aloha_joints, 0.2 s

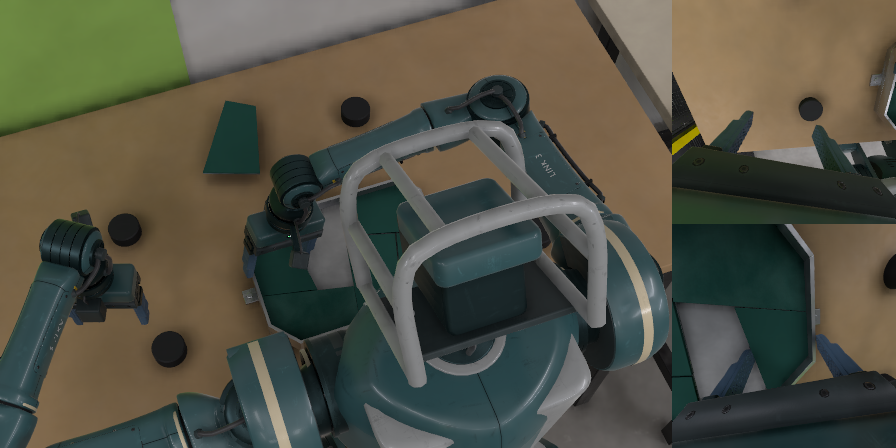R joints 86 0 -98 91 -93 69 -96, 368 131 36, -3 22 -98, -11 97 22, 87. L joints 111 93 -104 127 -87 96 15, 313 389 131, 0 0 -100, -32 -95 0, 83. Torso joints 384. Base. Camera -300 235 1329, 47 -14 -87, -32 -95 -2
[1.929, 1.624, -1.807, 2.211, -1.513, 1.678, 0.263, 0.75, 1.501, 0.004, -1.718, 1.582, -1.618, 1.205, -1.674, 0.79, 0.384, 0.000, 0.000, 0.000]

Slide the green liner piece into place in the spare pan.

[1.929, 1.624, -1.807, 2.211, -1.513, 1.678, 0.263, 0.85, 1.504, 0.011, -1.714, 1.590, -1.619, 1.199, -1.676, 0.78, 0.384, 0.000, 0.000, 0.000]
